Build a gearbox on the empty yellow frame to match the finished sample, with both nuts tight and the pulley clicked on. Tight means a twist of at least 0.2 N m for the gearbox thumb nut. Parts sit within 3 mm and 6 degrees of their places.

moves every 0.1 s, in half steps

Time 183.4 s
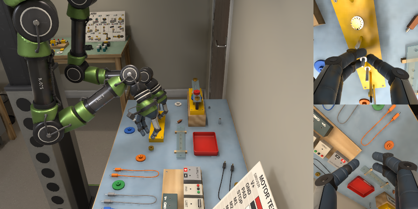C531 R488656463500600500427500569024t500479646i512520646m488520646e400634449 L495694550495600500592505462000t500509645i512493646m488492647e396632566

L500512500
L497514501
L498512499
L498512499
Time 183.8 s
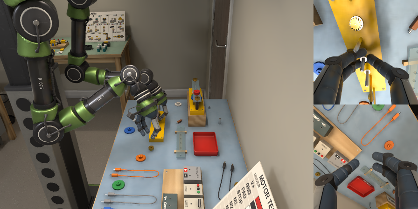C531 R488656463500600500427500569024t500479646i512520646m488520646e400634449 L495697550495600500592505462000t500509645i512493646m488492647e396632566

L498514499
L497512501
hold
hold
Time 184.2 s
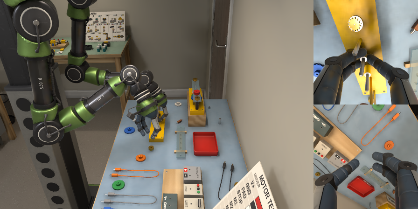C531 R488656463500600500427500569024t500479646i512520646m488520646e400634449 L495699550495600500592505462000t500509645i512493646m488492647e396632566

L498500499
hold
hold
Lt500496498i500501500m500507497
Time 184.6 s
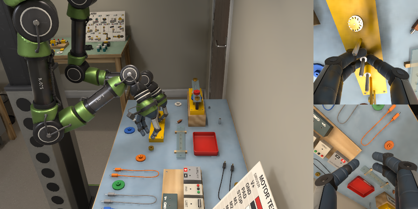C531 R488656463500600500427500569024t500479646i512520646m488520646e400634449 L495699550495600500592505462000t500509645i512493646m488492647e396632566

Lt500498499m500503499
Lt500501500i500499500m500499500
Lt500502500i500498500m500498500
Lt500503500i500497500m500497500
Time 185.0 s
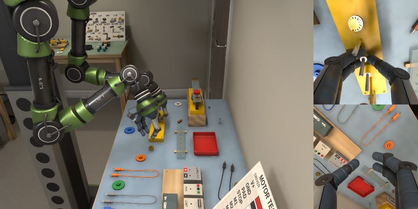C531 R488656463500600500427500569024t500479646i512520646m488520646e400634449 L495699550495600500592505462003t500511645i512492647m488490647e396632566

Lt500504500i500495500m500496500
Lt500509500i500488500m500490499
Lt500508500i500486500m500489499
Li500491500m500493500
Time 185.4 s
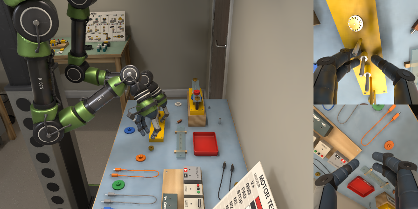C531 R488656463500600500427500569024t500479646i512520646m488520646e400634449 L495699550495600500592505462022t500519645i512481647m488481646e396632566

Li500497500
Lt500501500
Li500501500m500501500
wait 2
L500478500
L500454500501500498500
